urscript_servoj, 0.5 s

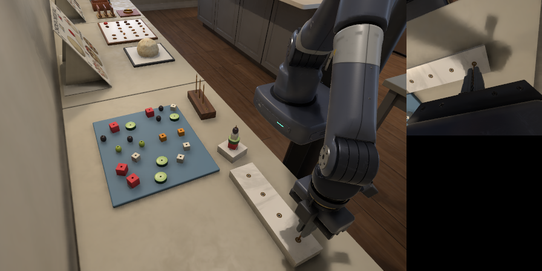R joints -53 52 75 0 53 53, 373 413 80, 0 0 -100, 0 100 0, 3. Torso joints 530. Base. Camera 714 554 590, -35 -66 -66, -90 43 5
servoj([-0.9217, 0.9107, 1.3144, 0.0022, 0.9186, 0.9220])
rq_move(248)
set_torso([0.530])
set_base([0.000, 0.000, 0.0000])

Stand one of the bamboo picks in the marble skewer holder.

servoj([-0.9210, 0.9154, 1.3126, 0.0014, 0.9160, 0.9218])
rq_move(253)
